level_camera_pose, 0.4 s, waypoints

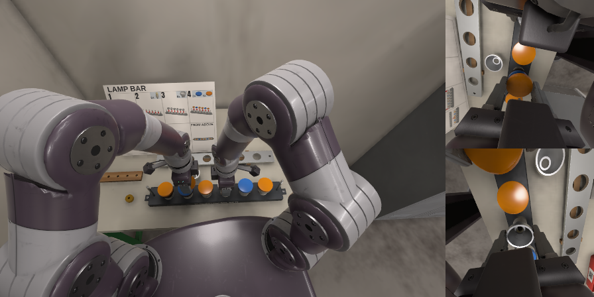R 8 649 280, -1 100 0, -5 0 100, 53. L -119 608 274, 0 100 -1, 5 -1 -100, 52. Base. Camera 744, 0 83 56, 100 0 0
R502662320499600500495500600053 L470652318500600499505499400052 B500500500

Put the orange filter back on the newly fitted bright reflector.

R502668320499600500495500600043 L470652318500600499505499400042
